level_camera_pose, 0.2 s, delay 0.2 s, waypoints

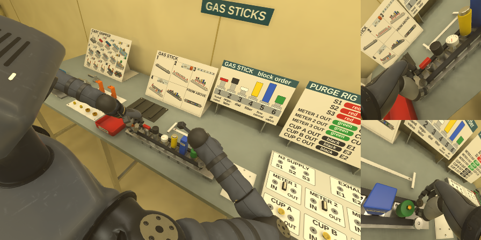R 160 613 467, 0 100 0, 74 0 67, 15, tips 13 26 124, 16 66 125, 7 45 63, -10 42 56, -22 42 51. L -171 613 606, 0 100 0, -69 0 -73, 14, tips 17 -26 123, 17 -66 125, 7 -44 64, -10 -42 56, -22 -42 51. Base. Camera 1520, 5 66 75, 100 -8 0
R540653367500600500574500567015t500500500i500500500m500500500r500500500l500500500 L457653401500600500431500427014t500500500i500500500m500500500r500500500l500500500 B500500500

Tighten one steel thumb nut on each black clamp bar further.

R540653367500600500552500585016t500499500i499501500m500499506r500499508l501498506 L457653402500600500456500410014t499500501i499499501m500501507r500501506l500502505
